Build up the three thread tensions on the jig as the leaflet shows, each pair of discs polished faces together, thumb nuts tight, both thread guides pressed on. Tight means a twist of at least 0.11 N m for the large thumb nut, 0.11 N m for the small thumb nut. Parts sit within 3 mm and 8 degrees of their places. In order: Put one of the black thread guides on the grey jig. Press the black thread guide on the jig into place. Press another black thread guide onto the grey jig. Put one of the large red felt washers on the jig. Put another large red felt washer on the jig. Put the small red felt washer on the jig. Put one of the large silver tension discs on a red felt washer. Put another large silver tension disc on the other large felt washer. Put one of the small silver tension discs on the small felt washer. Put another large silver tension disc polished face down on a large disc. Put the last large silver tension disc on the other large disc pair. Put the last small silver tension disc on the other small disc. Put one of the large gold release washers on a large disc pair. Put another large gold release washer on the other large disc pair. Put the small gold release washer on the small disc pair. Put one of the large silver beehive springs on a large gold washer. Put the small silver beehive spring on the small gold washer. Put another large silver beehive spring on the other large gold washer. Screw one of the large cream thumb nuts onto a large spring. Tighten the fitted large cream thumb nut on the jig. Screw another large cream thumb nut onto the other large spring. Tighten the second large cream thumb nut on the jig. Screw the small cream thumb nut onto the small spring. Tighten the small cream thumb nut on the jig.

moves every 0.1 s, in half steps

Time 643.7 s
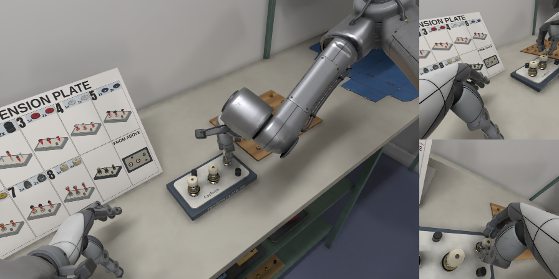C543 R503634381501600500488500599032t515527634i526574635m507577635r489544569e581555394 L445634320537589526531515406104t509510633i525388635m506387635r489387631e405571204

Rm500497500r500499502
hold
hold
R502486499
R502472499e501478496
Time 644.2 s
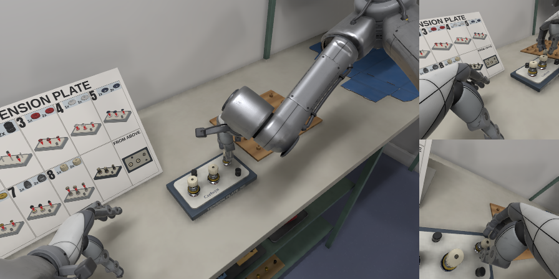C543 R503632381501600500488500599030t515527634i526574635m507574635r489543571e582555394 L445634320538589526531515406104t509510633i525388635m506387635r489387631e405571204

R502458499
R502450499t500498500i500503500m500503500
R507446504t499494500i500506500m500506500
R514448511500496500500t499491500i500509500m500509500
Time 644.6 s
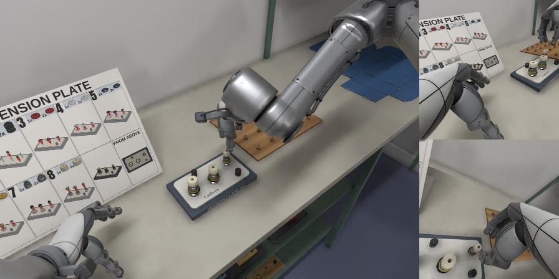C543 R503624381501600500488500599035t514525634i526576635m507577635r489543571e584548393 L445634320538589526531515406104t509510633i525388635m506387635r489387631e405571204

R521462517500484500500t498489500i500511500m500510500
R526478522500474500500t498489500i500511500m500511500
R532486528500470500500t498489500i500511500m500511500
R538488532500470500500t498489500i500511500m500511500
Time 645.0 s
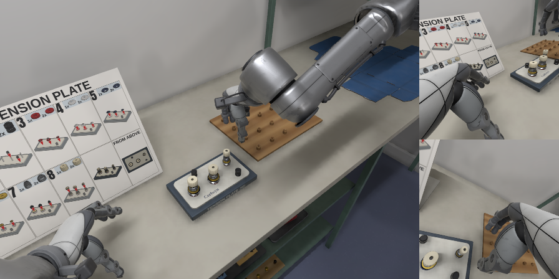C543 R508618386501600500473500596062t512512634i526590636m507590635r489543571e597545392 L445634320538589526531515406104t509510633i525388635m506387635r489387631e405571204

R540486532500470500500t498489500i500511500m500511500e582492482
R538484532500468500500t498489500i500511500m500511500
R536484531500468502500t498489500i500511500m500511500
R535484533500470502500t498489499m500511500
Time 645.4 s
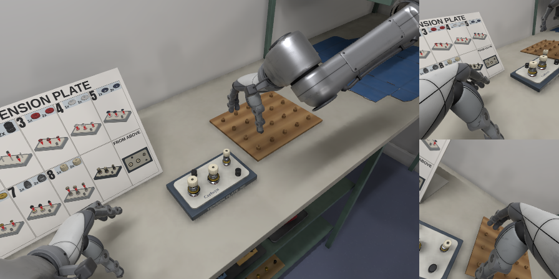C543 R516615393501600501450500586094t510496634i526606636m507606635r489543571e614544387 L445634320537589526531515406104t509510633i525388635m506387635r489387631e405571204

R535486533500470502500t499492499i500507499m500509500
R534488531500470500500i500505499
R532490528500472500500
R531490526500476502500
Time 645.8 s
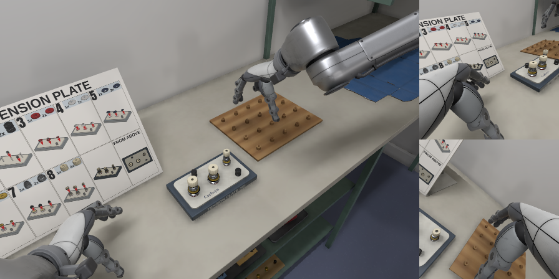C543 R523613400501600501433500574104t509490633i526612635m507613635r489543571e627543382 L446634320537589526531515406104t509510633i525388635m506387635r489387631e405571204

R524490520500482502500
R516492512500488500500
R507494504
hold
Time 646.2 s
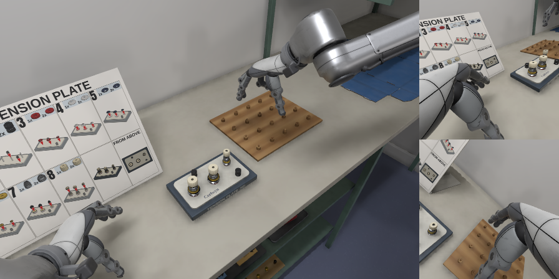C543 R525612403501600501427500569104t509490633i526612635m507613635r489543571e632543379 L446634320537589526531515406104t509510633i525388635m506387635r489387631e405572204

hold
hold
hold
hold
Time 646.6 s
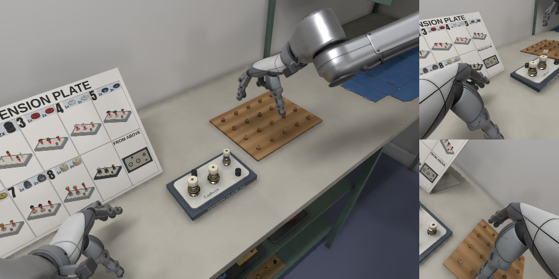C543 R526612403501600501427500569104t509490633i526612635m507613635r489543571e632543379 L446634320537589526531515406104t509510633i525388635m506387635r489387631e405572204

hold
hold
hold
hold
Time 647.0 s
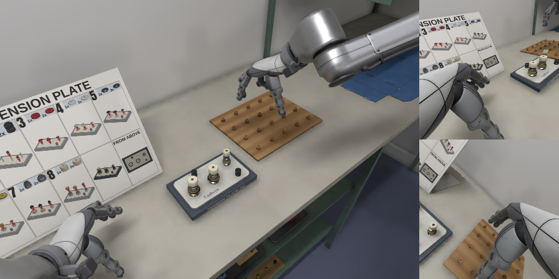C543 R525612403501600501427500569104t509490633i526612635m507613635r489543571e632543379 L446634320537589526531515406104t509510633i525388635m506387635r489387631e405572204

done
